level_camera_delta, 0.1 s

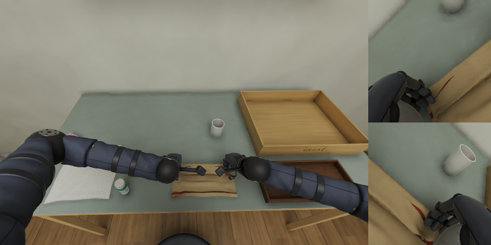R 188 640 282, 0 99 -10, -10 10 99, 30, tips 15 24 125, 21 69 125, 4 70 125, -12 70 121, -28 72 109. L -31 639 280, 0 99 -10, -5 -10 -99, 30, tips 15 -24 124, 21 -69 125, 4 -70 125, -12 -70 122, -28 -72 110. Base. Head 0 49. Camera 674, 0 75 66, 100 0 0

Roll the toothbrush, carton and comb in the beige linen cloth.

R500509499500500500500t500500500i500499500m500500500r500500500l500500500 L500510500500500500499t500500500i500500500m500500500r500500500l500500500 B500500500
